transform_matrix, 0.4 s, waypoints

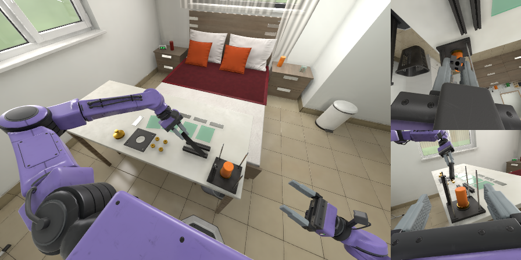R 356 -227 189, 28 96 4, 96 -28 0, 94. L 449 233 188, 0 -59 -81, 88 -39 29, 22. Base. Camera 120 30 693, 58 25 -77, 40 -92 0
right matrix: -0.011 0.961 0.277 0.356 -0.035 -0.277 0.960 -0.227 0.999 0.001 0.036 0.189; gripper: 0.094
left matrix: 0.482 0.876 0.003 0.449 0.710 -0.388 -0.588 0.233 -0.514 0.286 -0.809 0.188; gripper: 0.022
base: 0.000 0.000 0.000

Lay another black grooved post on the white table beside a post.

right matrix: -0.011 0.961 0.276 0.356 -0.036 -0.277 0.960 -0.228 0.999 0.001 0.037 0.189
left matrix: 0.126 0.992 0.005 0.433 0.618 -0.075 -0.783 0.249 -0.776 0.102 -0.622 0.109; gripper: 0.000
